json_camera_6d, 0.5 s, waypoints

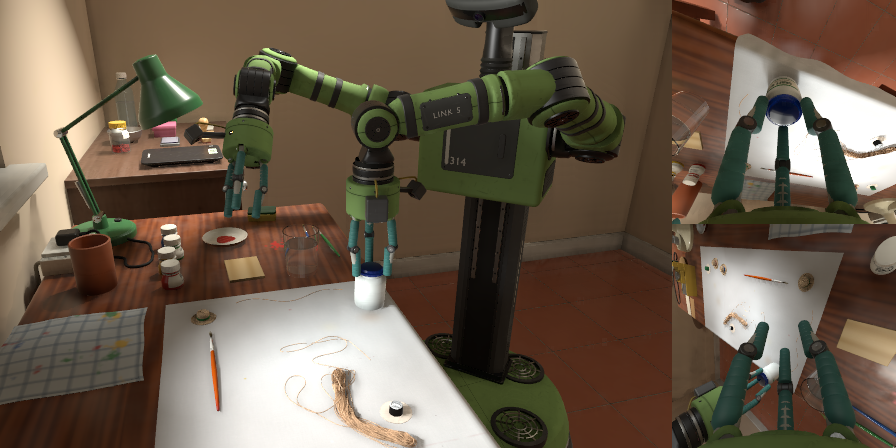R -158 -27 865, -5 95 -32, -83 13 54, 41. L 57 66 858, 0 93 37, 89 17 -43, 44. Camera 1202, 0 -93 -37
{"right": {"position": [-0.158, -0.027, 0.865], "rotation": [-0.554, -0.291, -0.780, -0.831, 0.133, 0.541], "gripper": 0.041}, "left": {"position": [0.057, 0.066, 0.858], "rotation": [0.457, -0.331, 0.825, 0.889, 0.166, -0.426], "gripper": 0.044}}

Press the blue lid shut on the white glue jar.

{"right": {"position": [-0.157, -0.027, 0.865], "rotation": [-0.554, -0.291, -0.780, -0.831, 0.133, 0.541], "gripper": 0.041}, "left": {"position": [0.057, 0.061, 0.856], "rotation": [0.457, -0.331, 0.825, 0.889, 0.167, -0.426], "gripper": 0.030}}
